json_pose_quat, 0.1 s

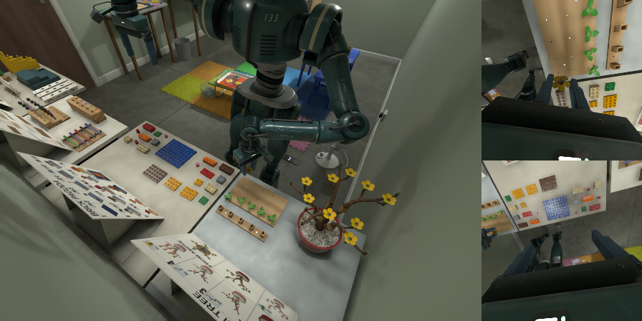R 408 -266 454, 0 0 -100, 0 -100 0, 110. L 390 162 124, 0 0 -100, 92 -39 0, 31. Base. Camera 839 421 779, -54 -36 -76, -56 83 1
{"right": {"position": [0.408, -0.266, 0.454], "rotation": [0.000, -1.000, 0.000, 0.000], "gripper": 0.110}, "left": {"position": [0.390, 0.162, 0.124], "rotation": [0.000, -0.833, -0.554, 0.001], "gripper": 0.031}, "base": [0.000, 0.000, 0.000]}

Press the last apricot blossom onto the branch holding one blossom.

{"right": {"position": [0.408, -0.266, 0.455]}, "left": {"position": [0.408, 0.198, 0.169], "rotation": [0.001, -0.834, -0.552, 0.002], "gripper": 0.027}}
